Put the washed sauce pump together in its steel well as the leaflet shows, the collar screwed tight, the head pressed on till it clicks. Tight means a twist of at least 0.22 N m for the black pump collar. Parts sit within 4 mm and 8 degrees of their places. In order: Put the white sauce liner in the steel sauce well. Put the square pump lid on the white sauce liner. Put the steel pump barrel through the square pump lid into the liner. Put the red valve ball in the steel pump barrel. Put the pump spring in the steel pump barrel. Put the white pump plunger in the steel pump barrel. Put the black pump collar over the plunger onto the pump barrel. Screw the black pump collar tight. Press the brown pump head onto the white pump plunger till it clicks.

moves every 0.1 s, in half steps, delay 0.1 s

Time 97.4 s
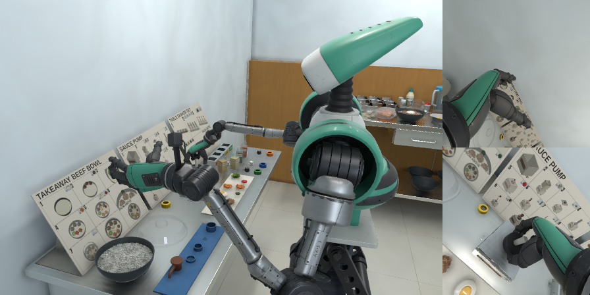C521 R474669626500600498404501527046t514517624i524578625m506577625r491540561l479540555e578623598 L450585454467491594591471530096t515512623i521394624m504394625r487393622l472396602e543648406

R501500502501610502500m500491498r500500497l500500498e481544460
R501500502502608499500t503517497l500500498
R501498502502608499500
R500498503502608499500r499501498l500501498
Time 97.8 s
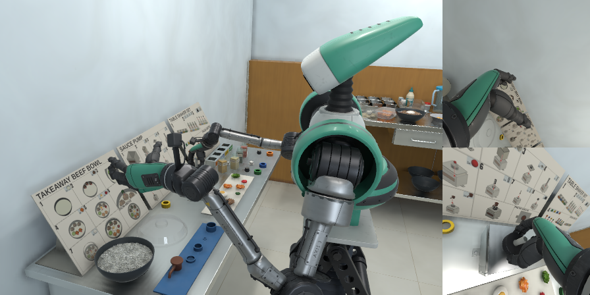C521 R475669627498600498451500587046t515516624i524577625m506576625r491540558l479540553e572631590 L450585454467490594591471530096t515512623i521394624m504394625r487393622l472396602e543647407

R501498502502610499500
R502498499502608499500
R500498497503586497500t501518497m500493498r500502499l500501499
R502498499502558496500
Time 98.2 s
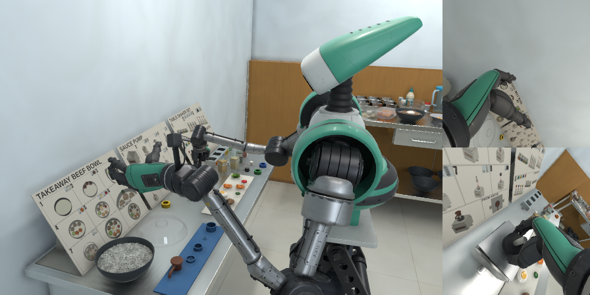C521 R475669627497600500520500598046t514516624i523577625m506576625r490541557l478541551e554630580 L450585454466490594591471530096t515512623i521394624m504394625r487393622l472396602e543648407

R502498499500540497500
R503498500500536500500
R503498500500536500500
R502498499502536499500
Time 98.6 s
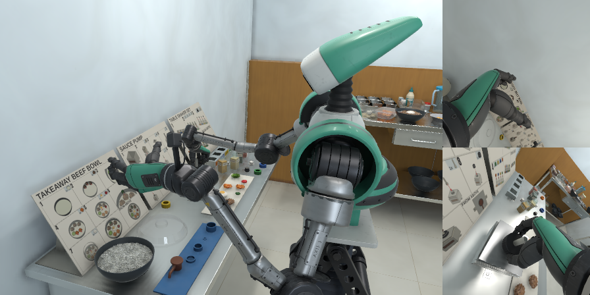C521 R475669627497600501547501589046t514516624i524577625m506576625r490542556l478542551e546626577 L450585454466490594591471530096t515512623i521394624m504394625r487393622l472396602e543648407

R502498499500530497500
R503498500500522500500
R503498500500518500500
R503498500500518500500
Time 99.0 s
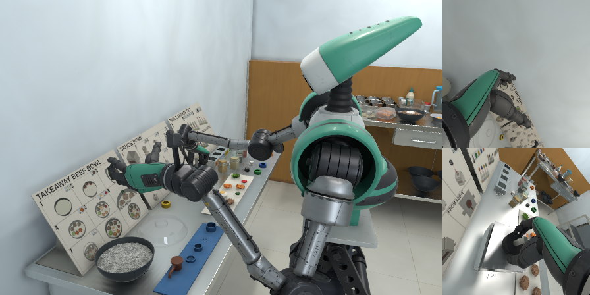C521 R475669626498600501562500579046t514516624i524577625m506576625r490542556l478542551e540621575 L450585454467490594591471530096t515512623i521394624m504394625r487393622l472396602e543648407

R503498500500518500500
R503498500500518500500
R502498499500512500500
hold
